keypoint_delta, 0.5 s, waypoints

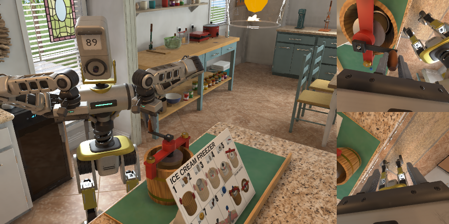R -327 502 903, 0 100 0, -97 0 -24, 69. L -70 526 1037, 10 98 19, -81 -3 59, 25. Base. Camera 824, 0 41 91, 100 0 0

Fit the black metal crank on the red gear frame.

R500500500500500501500500500 L500503500520501486480499515 B500500500
